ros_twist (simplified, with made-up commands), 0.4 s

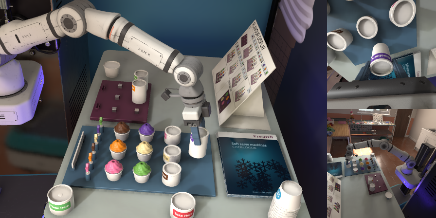R 743 -368 109, 24 -10 -97, 39 92 1, 55. Camera 495 -1275 853, 11 81 -57, 99 -10 6

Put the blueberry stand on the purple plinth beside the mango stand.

twist: {linear: {x: -0.128, y: 0.176, z: 0.069}, angular: {x: 0.01, y: 0.01, z: 0.18}}
gripper: {position: 0.046}
